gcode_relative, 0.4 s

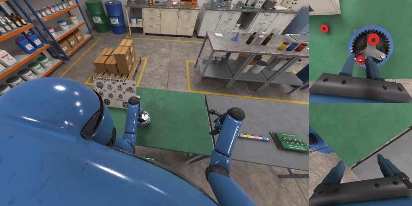R 561 -170 210, 6 6 -100, 100 -2 6, 94. L 382 385 109, 0 0 -100, 19 -98 0, 34. Base. Camera 93 39 907, 50 31 -81, 53 -85 0

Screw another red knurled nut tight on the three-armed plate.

T2 G91 G1 X-0.3 Y-0.2 Z0.8 A-0.3 B0.4 C0.3 S22.0
